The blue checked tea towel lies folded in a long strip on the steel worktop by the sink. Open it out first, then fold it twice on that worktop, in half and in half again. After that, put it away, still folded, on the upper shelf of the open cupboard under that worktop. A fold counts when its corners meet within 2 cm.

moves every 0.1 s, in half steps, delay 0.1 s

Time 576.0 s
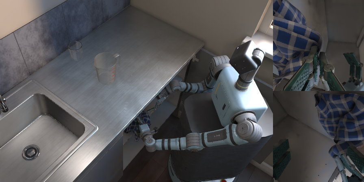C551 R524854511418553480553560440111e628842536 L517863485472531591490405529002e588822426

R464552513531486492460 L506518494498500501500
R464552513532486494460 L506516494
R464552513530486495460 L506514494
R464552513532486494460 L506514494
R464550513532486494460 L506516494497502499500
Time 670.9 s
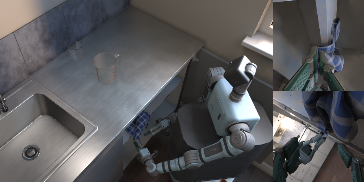C551 R536896480423485438459586530080e627866521 L516894462463526589490403524001e589847413

R496528501516504510500
hold
hold
hold
R476502503507502510506 L499500496500498500500
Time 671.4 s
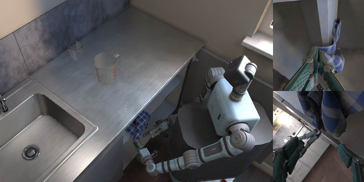C551 R535900481423485439454580538080e622866520 L516894462463527589490404525001e588846413

R454500506513502521500 L498500494501496502500
R449486504514504523500 L496500493503496501500
R458474501512506517484 L496500495
R482478495507506508500 L499498496
R504490492503502503500
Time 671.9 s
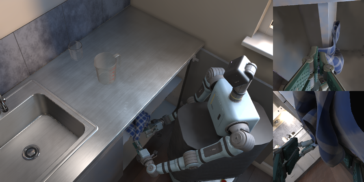C551 R525897481423479439444568547076e610865519 L515894461461526588490403523001e588846412

R513496489502500499500
R513494489501498497485
R515492489500498494500
R515488489501498491478
R509484495502498493500
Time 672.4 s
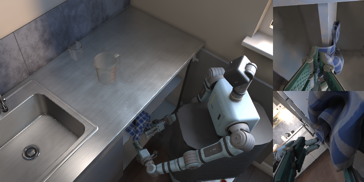C551 R528895478423482439446569548053e617866518 L515894461461526588490403523001e588846412

R501482502503498497500
R497488503502500499500
hold
hold
hold
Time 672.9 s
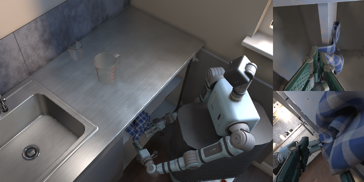C551 R529893478423485438448570549040e622866519 L515894461461526588490403524001e588846412

hold
R504500501495498497500 L500502500
R508502499489496493496 L502502499
R508504498487494492500 L503502497
R506502498487494492500 L503502497500502500500
R502502499491496492500
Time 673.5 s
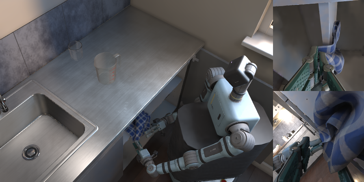C551 R530893478424484437449575543036e622866519 L515894461461526588490403524001e588846412

hold
hold
hold
hold
R504502499503502503500 L502504499497500499500
R506504498506504506500 L503510497493500498500
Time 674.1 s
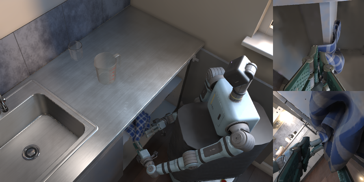C551 R530893478424484436451578539036e622866520 L516894461462526589490403524001e587845412

R506506498506502506500 L503512495492500496500
R503506497506502506500 L503512495492500496500
L505512496492502496500
R502502499 L505510496493502498500
L503506497496500499500
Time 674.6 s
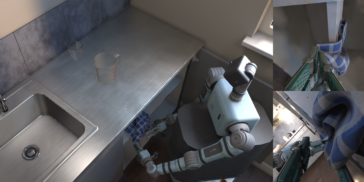C551 R531895478424484437448573544036e622866519 L517897460463532587487405530001e589847412

hold
hold
hold
hold
hold
R506500506 L498478507504502501500
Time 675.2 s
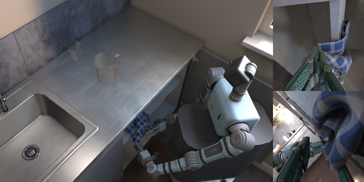C551 R531895478424484437448573544036e622866519 L517898459463534586487406532001e590848412

R514502510499502498500 L495456512509506503500
R517502514497502497500 L497442516512508505500
R517502514 L497438516512508505500
R516502516497502499500 L496434520507510502500
R515504514 L495432523504508501500
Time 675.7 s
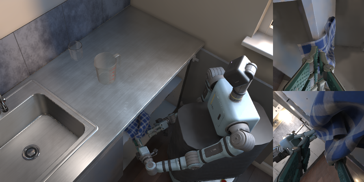C551 R535895481423484438450575544036e625866520 L516886462467527590491404526001e591849413

R511502507 L493434523503506501500
L495440523503504501500
L496462514
hold
L501498502
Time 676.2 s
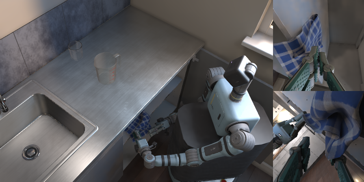C551 R537896482422484439451575544036e627866521 L514873467471527592492404525001e591849416

R500500500499500498500
hold
hold
hold
hold
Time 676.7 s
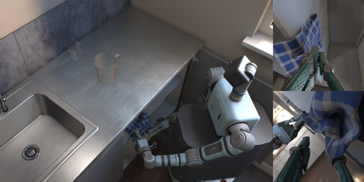C551 R537896482422485439451576543036e628866521 L514873467471526592492404525001e591848416

hold
hold
hold
hold
hold
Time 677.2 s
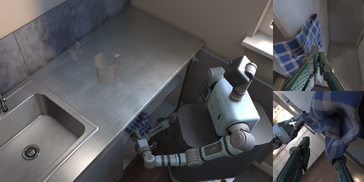C551 R537896482422485439451576543036e628866521 L514873467471526592492404525001e591848416

hold
hold
hold
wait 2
R498500501500500500464
R497504503
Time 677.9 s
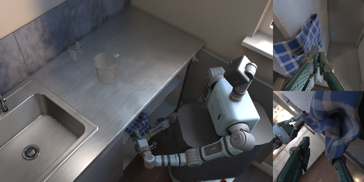C551 R537896482422485439451576543036e628866521 L514873467471526592492404525001e591848416

R494508506500502500500
R492508507
R493510504
R493510504500500500500
R493508504
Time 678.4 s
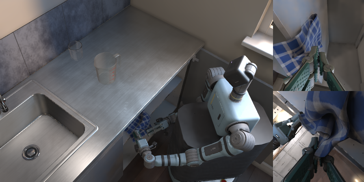C551 R535898483422485440451576544001e625866522 L514873467471526592492404525001e591848416

R495506504
hold
hold
hold
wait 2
R501486497489500491500
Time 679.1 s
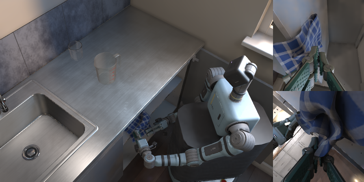C551 R534899484422484440451576544001e622866522 L514873467471526592492404525001e591848416

R503472497479498479500
R505466496475498474500
R506466498474498477500
R504464501474500479500
R501464504477500480500
